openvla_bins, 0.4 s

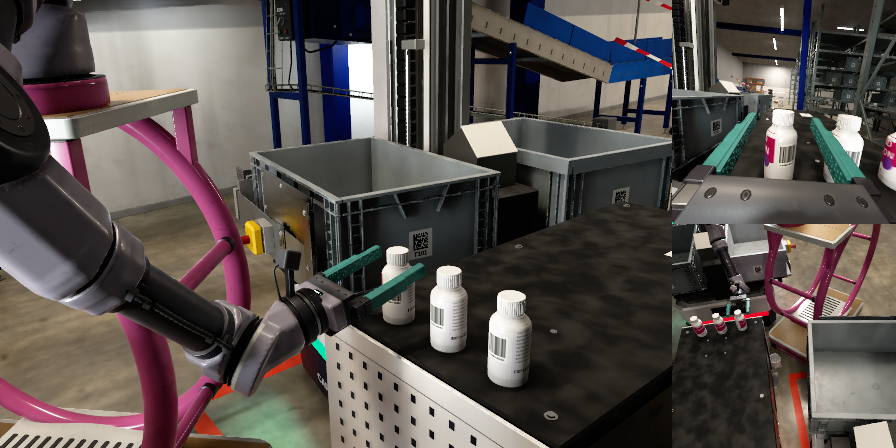R 81 55 785, 79 -40 47, 58 23 -78, 80. Camera 1073, -5 -95 -31

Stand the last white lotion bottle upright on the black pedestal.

113 84 106 127 129 128 255
